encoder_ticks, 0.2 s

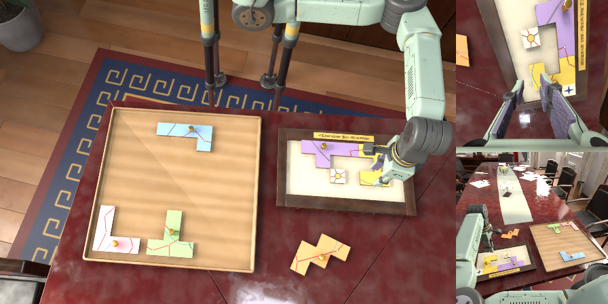R joints -86 99 82 94 81 98 96, 643 330 108, 0 0 -100, -97 26 0, 30. Torso joints 580. Base. Camera 958 -45 1050, -36 -1 -93, -3 100 0
1072,3175,2977,3112,2964,3161,3137,30,580,0,0,2048

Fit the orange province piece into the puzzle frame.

1158,3182,2989,3061,2963,3158,3092,30,580,0,0,2048
